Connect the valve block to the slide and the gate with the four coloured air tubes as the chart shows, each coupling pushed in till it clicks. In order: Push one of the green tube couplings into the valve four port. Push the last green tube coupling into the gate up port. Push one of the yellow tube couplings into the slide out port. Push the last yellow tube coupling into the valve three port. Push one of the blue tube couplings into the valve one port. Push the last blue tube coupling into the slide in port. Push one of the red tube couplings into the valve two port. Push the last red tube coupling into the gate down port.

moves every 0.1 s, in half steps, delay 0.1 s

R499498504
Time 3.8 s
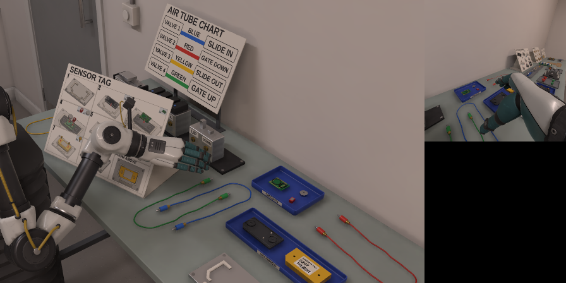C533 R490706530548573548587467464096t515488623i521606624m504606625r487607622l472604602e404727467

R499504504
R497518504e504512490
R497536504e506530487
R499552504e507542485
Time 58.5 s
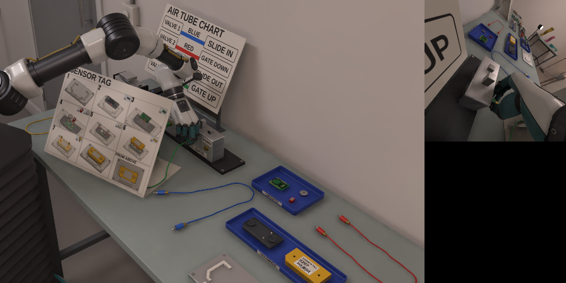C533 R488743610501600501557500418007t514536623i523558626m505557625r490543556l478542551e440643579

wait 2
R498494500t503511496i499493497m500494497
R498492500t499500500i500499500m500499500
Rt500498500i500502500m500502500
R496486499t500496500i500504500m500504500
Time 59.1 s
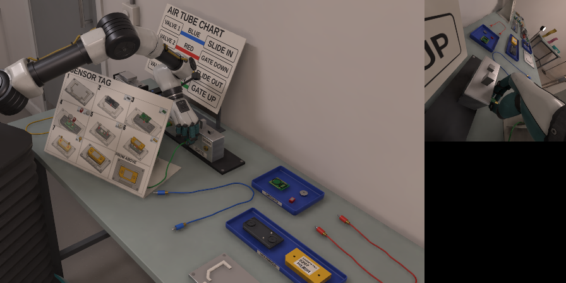C533 R488742610501600501558500419009t514534624i524559626m505558626r490543556l478542551e440642579

R494468497t501491500i500510500m500509500r500499502l500499501
R493448495i500509500m500509500r500497503l501497503
R486438485500502498500t501495500i500505500m501506500r500498506l500499504
R478438476501506496500r500499504l500499503
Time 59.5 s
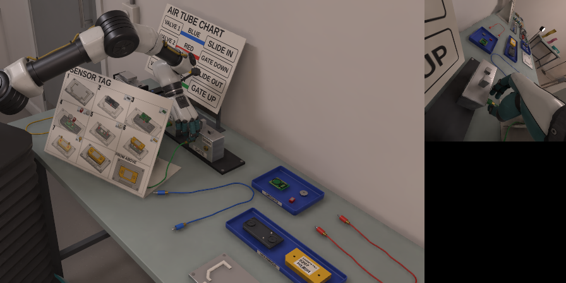C533 R487735610502600501558500418026t515526624i524568626m505567625r490541558l478540553e440638574

R473454467504514490500r500500503l500501504
R474472465507520485500r500500502l501499504
R473484467509524481500r500500502l501499504
R476488472510522479500r500500502
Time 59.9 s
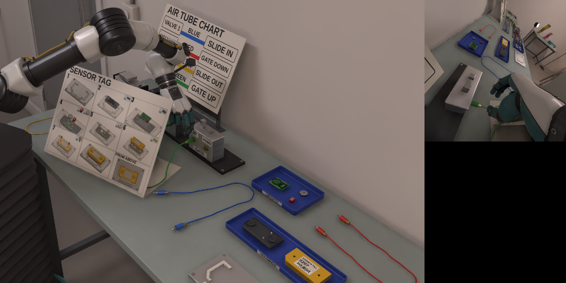C533 R484728604508600504551499414027t515526624i524568626m506568625r490540562l478540557e440635565

R480490476509520481500r500500502
R483492483509516485500r500500502
R490494490506510491500
R495494495r500500501
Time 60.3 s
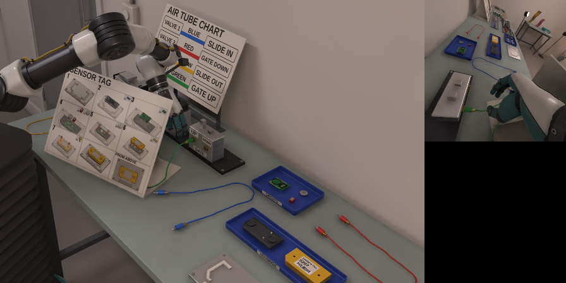C533 R480726599523597510537501407027t515526624i524568626m506568625r490540565l479539559e440635557

hold
hold
hold
B501503504
B503511514
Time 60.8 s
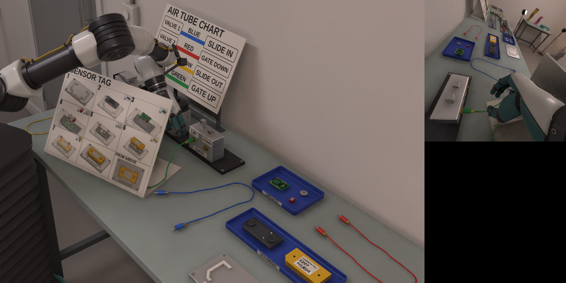C533 R480726599523597510537500407027t515526624i524568626m506568625r490540566l479539559e440635557

B505523528
R491494507 B506536543
B508545555
B509553565
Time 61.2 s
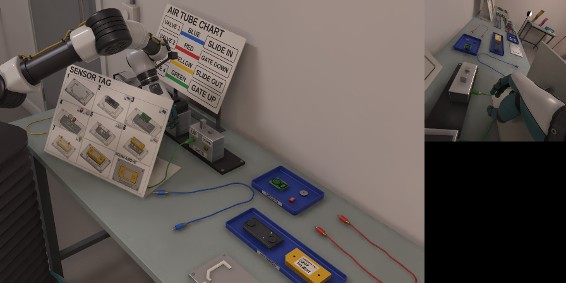C533 R467726620522597512545501411027t515526624i524568626m506568625r490540566l479539559e428634580

B510559571
B510560573
B510560573
B509556568
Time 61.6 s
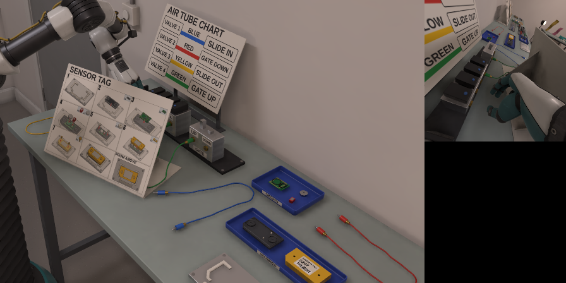C533 R431726663519597516563500423027t515526624i524568626m506568625r490540566l479539559e402634615

B508549560
B507539549
B506529537
B504517521
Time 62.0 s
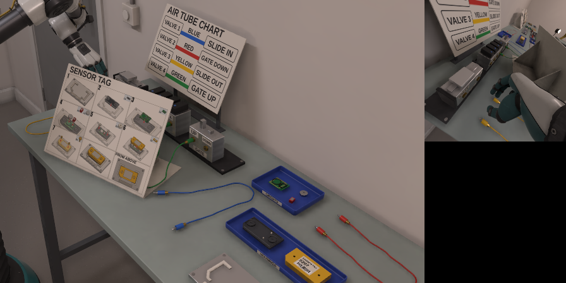C533 R396726690517597519575500434027t515526624i524568626m506568625r490540566l479539559e380635635

hold
hold
hold
hold
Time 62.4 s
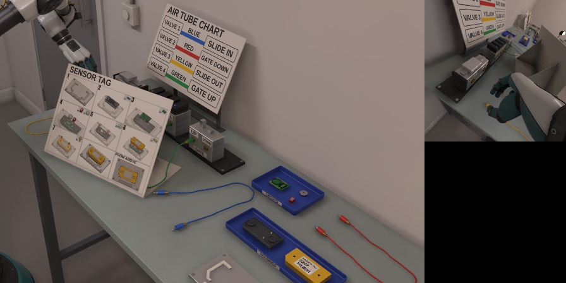C533 R392726693516597519577501436027t515526624i524568626m506568625r490540566l479539559e377635637

hold
hold
hold
hold
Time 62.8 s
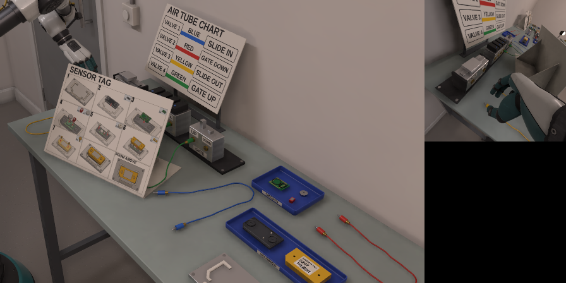C533 R391726693516597519577500436027t515526624i524568626m506568625r490540566l479539559e376635637

R498512487495506505500
R495526479488514510500
R494538475485520514500
R494540475485522516500
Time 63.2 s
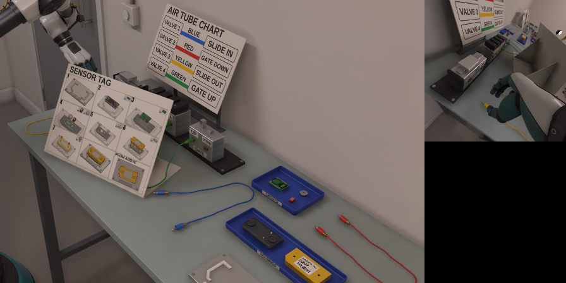C533 R391729691513598515574500432027t515526624i524568626m506568625r490540566l479539559e377636639

R492544474485520516500
R494548477487518514500
R495552483492512509500
R495548491497506506500
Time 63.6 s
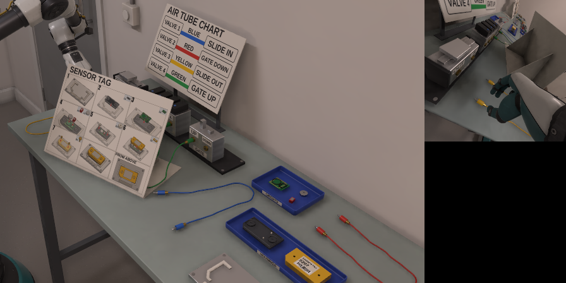C533 R390739686504600503563500422027t515526624i524568626m506568625r490540566l479539559e377642643

R496528497
R498508498500500500500
hold
hold
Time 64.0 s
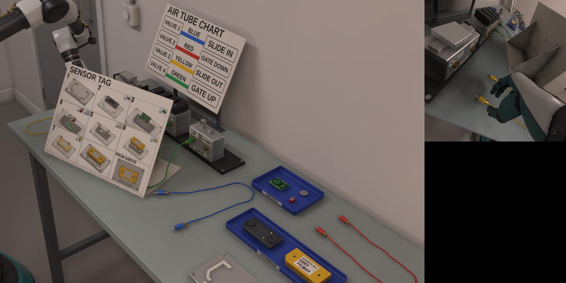C533 R390746685502600502561500421027t515526624i524568626m506568625r490540566l479539559e376645647

hold
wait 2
R506514503
R513530504
R513532504
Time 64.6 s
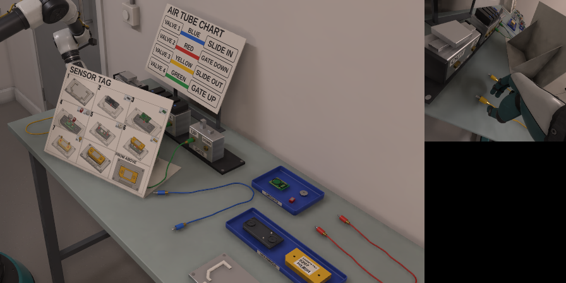C533 R391750686502600501561500421027t515526624i524568626m506568625r490540566l479539559e375647649

R508522501
R502518500
R498516498
R498508498
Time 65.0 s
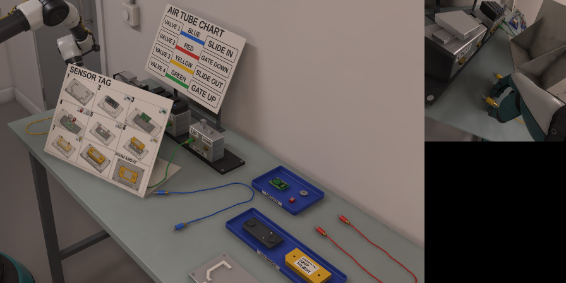C533 R392754686502600501561500421027t515526624i524568626m506568625r490540566l479539559e375649651

R498500498
hold
hold
Rt500504500i500494499m500495500
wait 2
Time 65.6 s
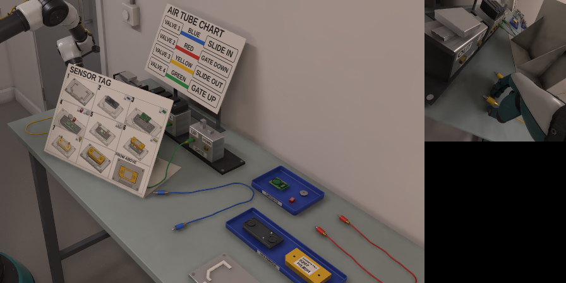C533 R392755686502600501561500421023t515528624i524565625m506566625r490540566l479539559e374650652

Rt500503500i500496500m500496500
Rt500503500m500496500
Rt500503500i500497500m500496500
Rt500504500i500496500m500496500
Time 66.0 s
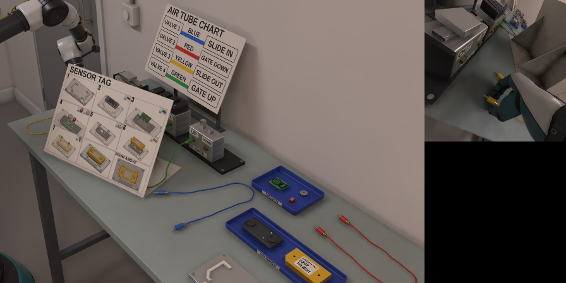C533 R392755686502600502561500421015t515530624i524560625m506560625r490540566l479539559e374649652

Rt500504500i500496500m500496500
Rt500505500i500496500m500496500
Rt500501500i500501500m500496500
Rt500504499i499499500m500499500
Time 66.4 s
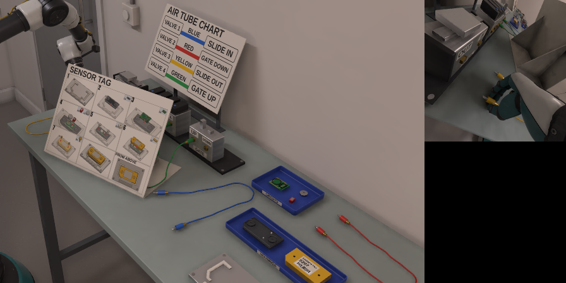C533 R392755686502600502561500421011t515531625i524557625m506557625r490540566l479539559e374649651

R498496498t501512496i499496498m500497498r500500498l500500499
R498476498t501519494i498492497m499494496r500500497l501500497
R500452498
R509438497t501513496i499494498m499494497r500500497l501501497
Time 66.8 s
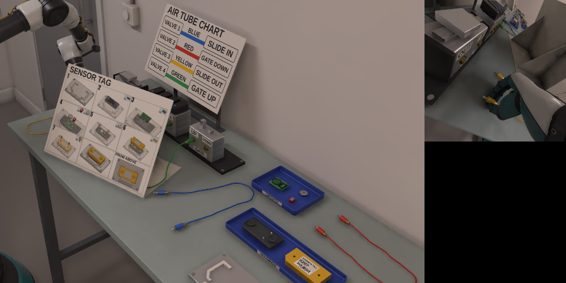C533 R392752686502600501561500421008t515533624i524557625m506556625r490540564l479539558e375648649

R521444497r500500497l501500497
R543462499500498500500
R555480501t502513496i499493498r500500497l500500498
R538492500l500500498
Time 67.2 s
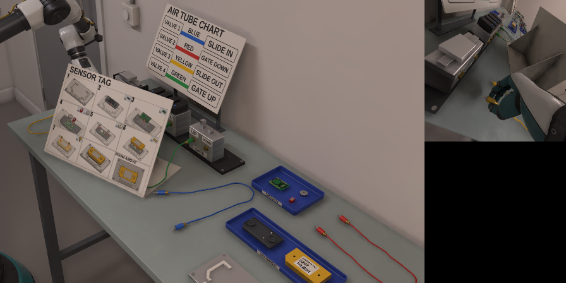C533 R399743687502600502562500421008t515533624i524557625m506556625r490540560l479539554e379647643

R516494501r500501497
Rl500501498
hold
hold
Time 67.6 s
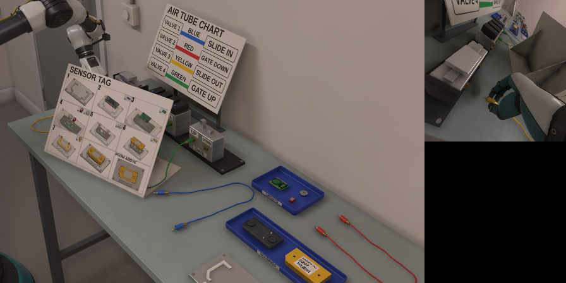C533 R403743687502600502562500421008t515533624i524556625m506556625r490541557l479540552e379647643

Rt502515495i498493497m500493497r500501499l500501499
Ri498492497
Rr499501499
Rt502516495r499502499l500501500
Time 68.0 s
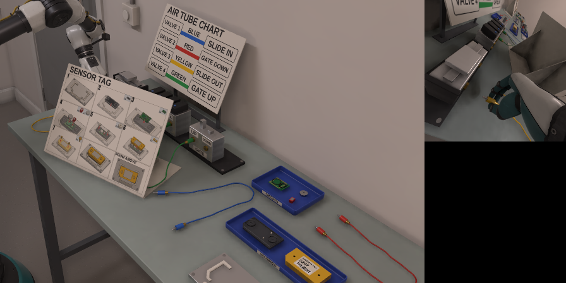C533 R403743687502600502562500421008t515533624i524556625m506556625r490541556l478541551e379647643

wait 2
R516496511500504500500
R532496524498508502500
R538496529498508502500
R528496525500504500500t503517494i498491496m499492496
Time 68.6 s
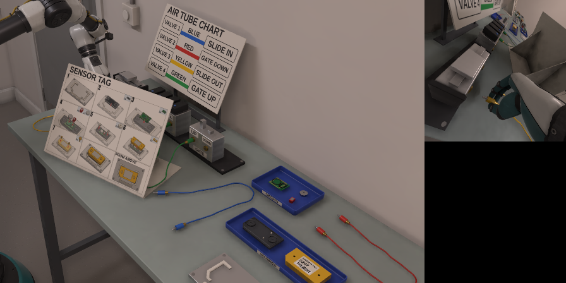C533 R406743690502600501560500420008t515533624i524556625m506556625r490543556l478542551e378648646

R518494515
R511494508
R510496504
R509496506
